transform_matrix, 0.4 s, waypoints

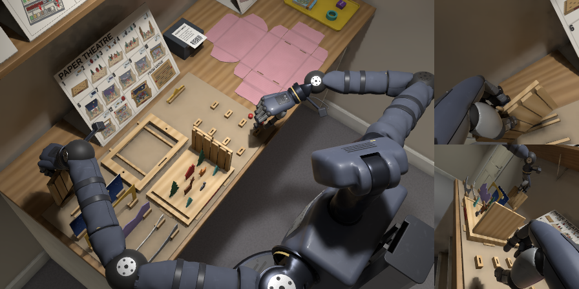R 400 -261 946, 20 37 -91, 44 79 42, 17, tips 14 24 124, 15 69 126, 6 43 74, -10 40 66, -21 39 60. L 745 257 1011, 3 0 -100, -99 -15 -2, 8, tips 16 -35 125, 21 -59 125, 4 -58 125, -13 -57 122, -27 -55 109. Base. Camera 83 539 2194, 27 -45 -85, -80 -60 7
right matrix: -0.872 0.445 0.204 0.400 0.489 0.791 0.367 -0.261 0.002 0.420 -0.907 0.946; gripper: 0.017; thumb: 0.014 0.024 0.124; index: 0.015 0.069 0.126; middle: 0.006 0.043 0.074; ring: -0.010 0.040 0.066; little: -0.021 0.039 0.060
left matrix: 0.151 -0.988 0.025 0.745 -0.988 -0.152 0.000 0.257 0.004 -0.025 -1.000 1.011; gripper: 0.008; thumb: 0.016 -0.035 0.125; index: 0.021 -0.059 0.125; middle: 0.004 -0.058 0.125; ring: -0.013 -0.057 0.122; little: -0.027 -0.055 0.109
base: 0.000 0.000 0.000

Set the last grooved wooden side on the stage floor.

right matrix: -0.872 0.445 0.205 0.400 0.490 0.791 0.367 -0.261 0.001 0.420 -0.907 0.946; thumb: 0.015 0.024 0.124; index: 0.015 0.070 0.126; ring: -0.010 0.040 0.065
left matrix: 0.440 -0.896 0.054 0.705 -0.898 -0.439 0.035 0.232 -0.008 -0.064 -0.998 1.076; gripper: 0.000; thumb: 0.017 -0.057 0.116; index: 0.020 -0.048 0.121; middle: 0.004 -0.051 0.123; ring: -0.012 -0.055 0.121; little: -0.028 -0.055 0.109
